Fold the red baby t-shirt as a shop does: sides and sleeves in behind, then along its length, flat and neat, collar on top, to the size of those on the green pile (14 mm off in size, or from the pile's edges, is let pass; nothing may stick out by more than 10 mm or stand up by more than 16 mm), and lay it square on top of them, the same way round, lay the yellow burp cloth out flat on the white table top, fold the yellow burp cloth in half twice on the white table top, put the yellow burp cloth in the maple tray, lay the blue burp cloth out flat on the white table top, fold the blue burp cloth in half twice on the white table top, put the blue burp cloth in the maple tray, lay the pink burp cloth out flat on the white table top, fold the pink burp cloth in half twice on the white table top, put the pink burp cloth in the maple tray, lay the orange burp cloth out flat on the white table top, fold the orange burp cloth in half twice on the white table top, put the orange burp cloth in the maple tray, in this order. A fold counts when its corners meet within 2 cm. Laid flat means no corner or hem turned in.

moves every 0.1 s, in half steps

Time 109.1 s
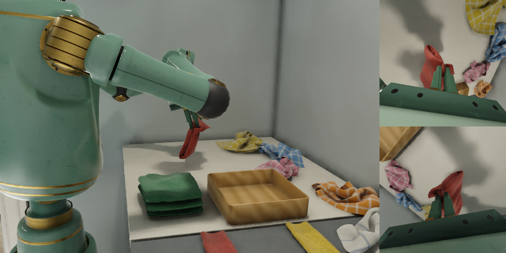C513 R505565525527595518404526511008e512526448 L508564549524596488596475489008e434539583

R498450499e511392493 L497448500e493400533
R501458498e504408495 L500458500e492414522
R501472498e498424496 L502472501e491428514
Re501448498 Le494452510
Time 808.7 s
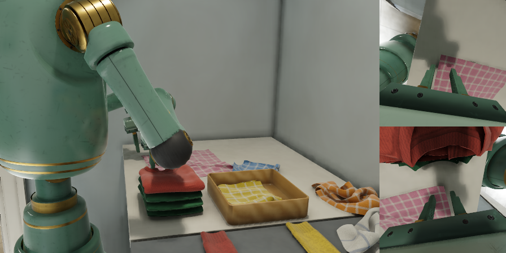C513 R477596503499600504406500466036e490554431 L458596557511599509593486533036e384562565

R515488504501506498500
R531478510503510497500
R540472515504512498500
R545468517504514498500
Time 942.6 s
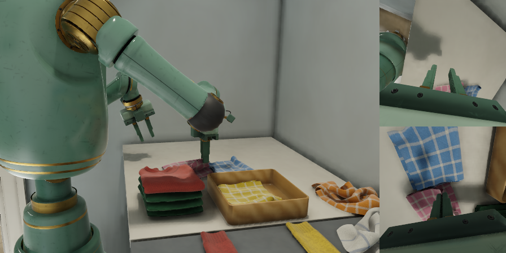C513 R513592519501600495533495406003e509537449 L462583554529594520590466529030e383564558

R493478520494492500500
R496482517494492500500
R495488512496492499500
R499496504496490499500
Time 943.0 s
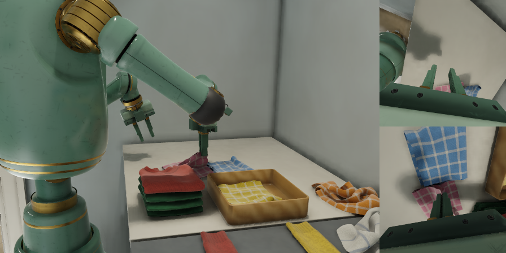C513 R512588522502600491539491408003e510535455 L462583554529594520590466529030e383564558

R503508497493490499500
R508516491493490499500
R509520489493492499500
R509522489494492498500
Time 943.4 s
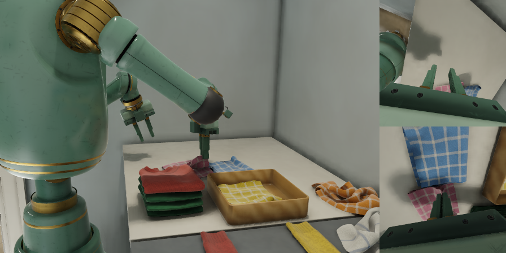C513 R513592521503599486545486412003e509535456 L462583554529594520590466529030e383564558

R506522492495494493500
R505522494496496492500
R504522493498496493500
R502518494497496495500
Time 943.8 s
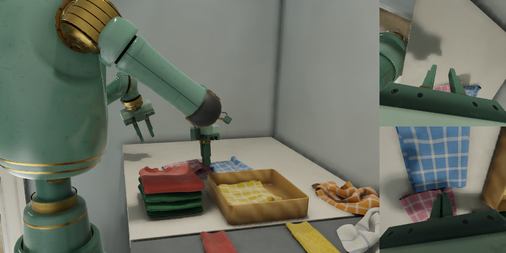C513 R515597520508598483548482414003e508537456 L462583554529594520590466529030e383564558

R501510496498498496500
hold
hold
hold
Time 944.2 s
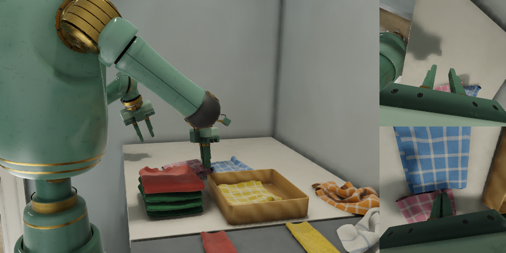C513 R515598519510598483548480415003e507537456 L462583554529594520590466529030e383564558

R500502500503500503500
R500504500509500505500
R500506497509502505500
R500506497509502505500
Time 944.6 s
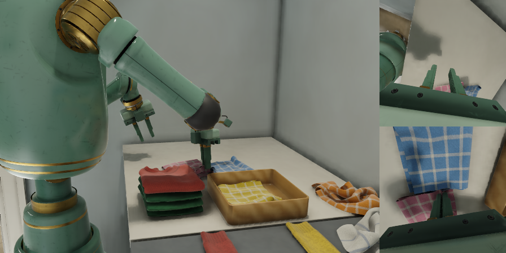C513 R515599519507599487549485414003e507538454 L462583554529594520590466529030e383564558

hold
hold
hold
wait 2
R498502499
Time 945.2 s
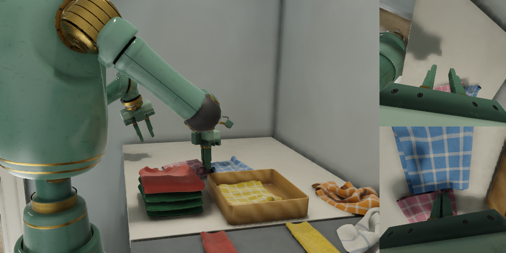C513 R515600519506599490548488413003e507539452 L462583554529594520590466529030e383564558

hold
hold
hold
R509500484500498500522
R516496469
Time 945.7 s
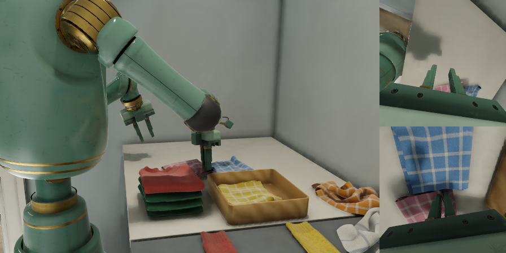C513 R515600517506599490549488413024e508539451 L462583554529594520590466529030e383564558

R521488463
R520480464500502500500
R512478473502508501500
R506480484503514500500
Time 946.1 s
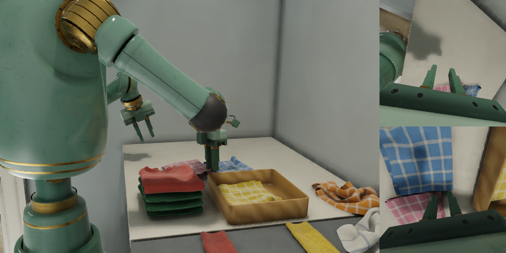C513 R519596510505599490547489412025e510536443 L462583554529594520590466529030e383564558

R501482490503520500500
R499484492504524498500e500500487
R496486492504526498500
R494486492506526500500
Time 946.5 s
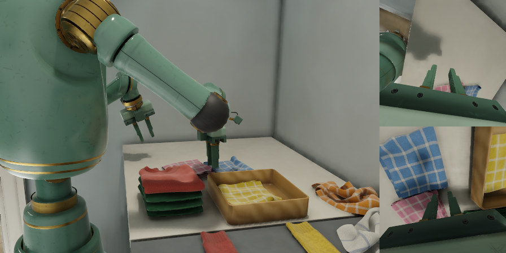C513 R519593508505600493530492405025e511536440 L462583554529594520590466529030e383564558

R494488492506528500500
R495490493503528500500
R494490495503528500500
R492490494506530500500
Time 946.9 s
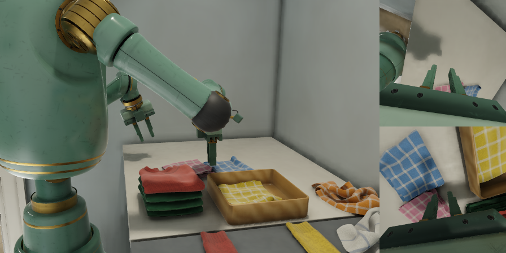C513 R518590507504600495509495401025e511535437 L462583554529594520590466529030e383564558

R490492494506532500500
R491492495506532500500
R493492496506530500500
R493494496507530498500
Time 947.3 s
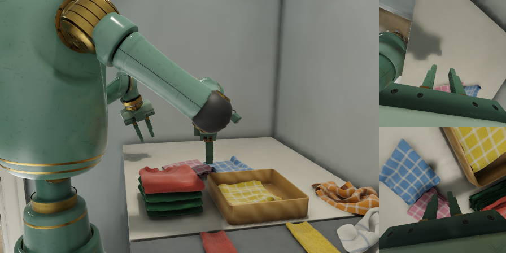C513 R516589506504600499485500401025e512534434 L462583554529594520590466529030e383564558

R491494498506532500500
R493494499506532500500
R496494499507532501500
R494496498506532502500
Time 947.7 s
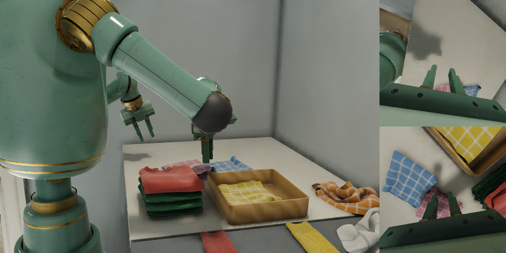C513 R515588505505600502464504407025e511534431 L462583554529594520590466529030e383564558

R494496498506532502500
R494496498507530504500
R494496498507530504500
R496494499506530502500e495506490
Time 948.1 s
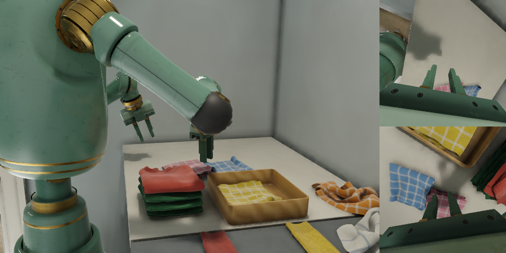C513 R513587505504600507440508421025e511534428 L462583554529594520590466529030e383564558

R494496500506528502500
R494498500505528504500
R496496499506528502500
R496496499506526502500
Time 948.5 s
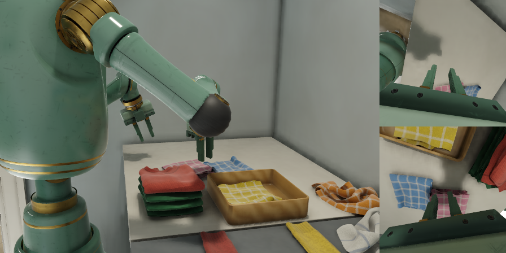C513 R512586505504599511424510436025e510535427 L462583554529594520590466529030e383564558

R494498500506524502500
R496498502506524502500
R496498502506524502500
R497498500506522502500
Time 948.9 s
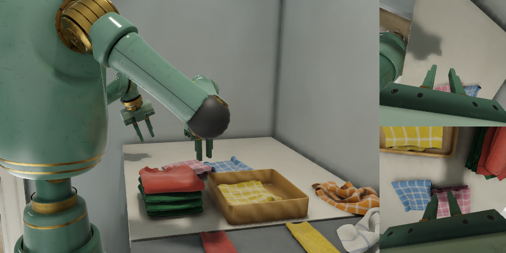C513 R512586505504599515413511452025e509535425 L462583554529594520590466529030e383564558

R497498500503520503500
R496498502503518503506
R496500502504516501500
R497500500504514501500
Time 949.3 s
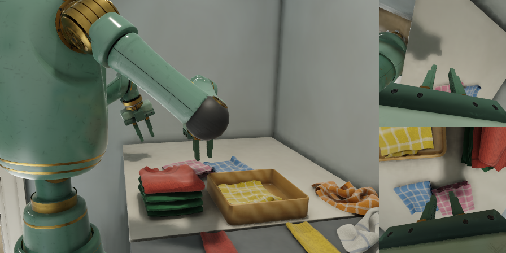C513 R511585505505598517407511466031e509536424 L462583554529594520590466529030e383564558

R498498499502508501500
hold
hold
R518500513499498502500
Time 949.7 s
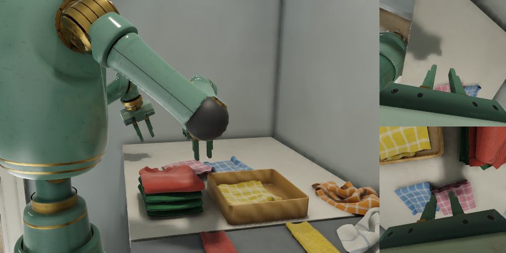C513 R511585505505598517405510469031e509536423 L462583554529594520590466529030e383564558

R536502525496498505500
R551500535496496507500
R560498540496496507507
R565498547496496507500
